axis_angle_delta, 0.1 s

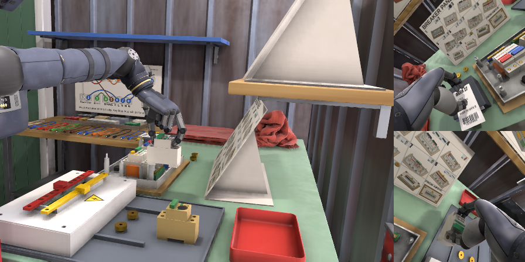R 624 -114 994, 1 0 -100, 99 -14 1, 39, tips 15 20 124, 24 74 125, 7 74 125, -10 43 56, -22 41 51. L 500 344 962, 0 0 -100, -99 13 0, 25, tips 15 -27 124, 24 -67 125, 6 -67 126, -10 -40 66, -22 -39 59. Base. Camera 774 -968 1192, -8 98 -19, 99 9 5

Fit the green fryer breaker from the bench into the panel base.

right position: -2.7 4.4 0.6; rotation: -0.19 0.98 0.12 0.4; gripper: 2.4; thumb: 0.5 3.5 -1.2; index: -0.2 -1.7 -0.4; middle: -0.1 -1.7 -0.5; ring: 0.0 0.0 0.0; little: 0.1 -0.1 0.1
left position: 0.0 0.0 0.0; gripper: 2.6; thumb: 0.0 0.0 0.0; index: 0.0 0.0 0.0; middle: 0.0 0.1 0.0; ring: 0.0 0.0 0.0; little: 0.0 0.0 0.0
base: 0.0 0.0 0.0
